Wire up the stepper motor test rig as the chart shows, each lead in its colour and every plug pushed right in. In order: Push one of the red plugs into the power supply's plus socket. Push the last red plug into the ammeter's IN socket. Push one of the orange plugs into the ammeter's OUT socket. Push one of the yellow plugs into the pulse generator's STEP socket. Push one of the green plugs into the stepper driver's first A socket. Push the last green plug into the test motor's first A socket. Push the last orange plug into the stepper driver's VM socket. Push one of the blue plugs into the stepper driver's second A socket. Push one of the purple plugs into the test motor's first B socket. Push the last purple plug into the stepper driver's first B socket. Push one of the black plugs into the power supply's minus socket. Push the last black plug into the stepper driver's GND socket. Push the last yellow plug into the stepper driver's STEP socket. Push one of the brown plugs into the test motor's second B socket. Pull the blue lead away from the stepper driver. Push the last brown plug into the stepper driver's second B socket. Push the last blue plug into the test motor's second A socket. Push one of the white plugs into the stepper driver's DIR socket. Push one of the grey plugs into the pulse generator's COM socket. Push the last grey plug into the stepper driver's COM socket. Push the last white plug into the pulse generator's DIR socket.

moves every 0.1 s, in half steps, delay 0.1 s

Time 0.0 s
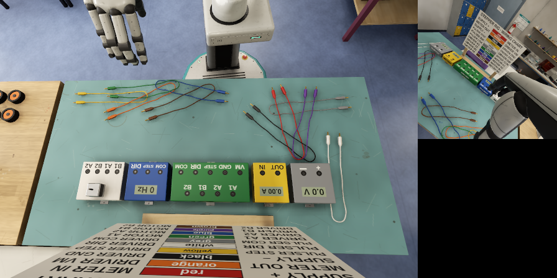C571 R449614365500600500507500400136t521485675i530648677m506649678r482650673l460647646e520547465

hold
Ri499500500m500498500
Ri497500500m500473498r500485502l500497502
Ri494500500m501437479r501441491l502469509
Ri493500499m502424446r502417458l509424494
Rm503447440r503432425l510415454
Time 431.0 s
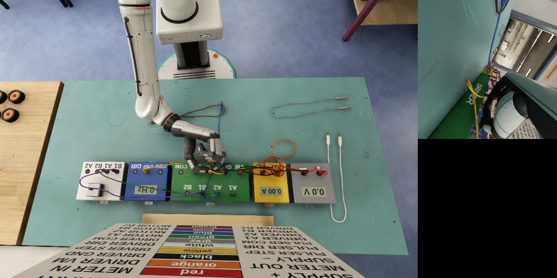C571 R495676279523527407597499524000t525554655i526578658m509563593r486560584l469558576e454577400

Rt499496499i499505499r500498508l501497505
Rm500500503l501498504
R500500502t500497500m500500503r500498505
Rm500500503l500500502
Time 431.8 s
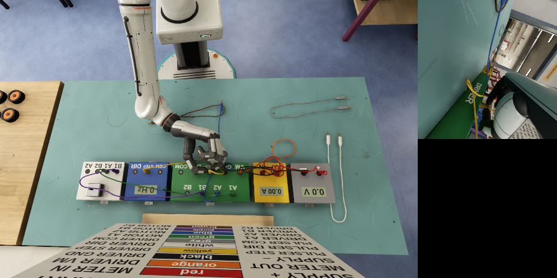C571 R494675279523527407597499524002t524550654i525584657m509561604r486557594l470555584e454577400

R498486502
R500488502
R500492502
hold
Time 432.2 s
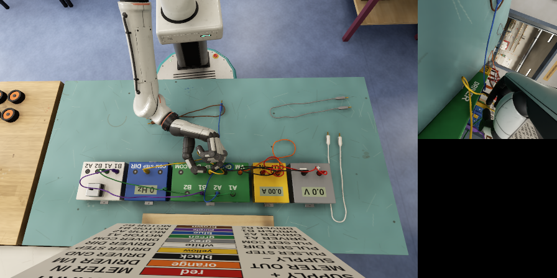C571 R494673279523527407597499524002t524550654i525584657m509561605r486557594l470555584e454575401

hold
hold
R499498508
R497498516
R494496523
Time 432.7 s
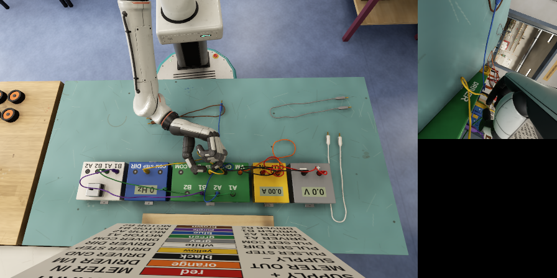C571 R494673280523527407597499524002t524550654i525584657m509561605r486557594l470555584e453575402

R493494527
R492488533
R489480539t500498500i500502500
R482468546500498500500
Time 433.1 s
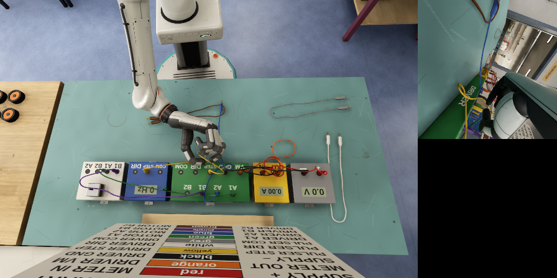C571 R492671287523527406597499524002t524549654i525584657m509561605r486557594l470555584e453570407

R476464549502494502500
R467468549503488505500
R463472551505482507500
R460480544506478511500
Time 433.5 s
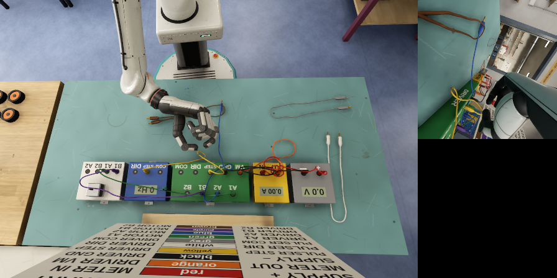C571 R486664299530529409595502532005t524548654i525585657m509561605r486557594l470555584e449564415

R459486536506478513500
R460490530508476515500
R463494526510476516500
R465494525509478518500
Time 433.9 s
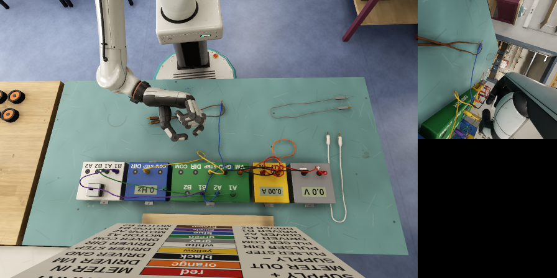C571 R478662306541537417587510548005t524548654i525585657m509561605r486557594l470555584e446563418

R470494523507478519500
R472494520507480519500
R475496518509480520500
R477496516510480522500
